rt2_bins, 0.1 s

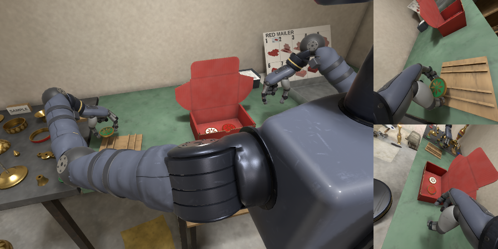R 493 -177 994, -9 -6 -99, 35 93 -9, 28, tips 15 17 124, 15 76 126, 6 44 74, -10 40 67, -21 39 60. L 582 479 914, 2 -3 -100, -46 89 -3, 51, tips 15 -13 124, 24 -79 125, 6 -79 125, -9 -40 60, -21 -39 54. Base. Camera -122 282 1444, 77 -14 -62, -21 -98 -4

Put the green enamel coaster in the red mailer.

0 128 128 128 128 128 128 180 128 128 128 128 128 128 128 128 128 128 128 128 128 128 128 128 128 129 128 128 128 159 128 128 128 128 128 128 128 128 128 128 127 127 128 127 127 128 128 128
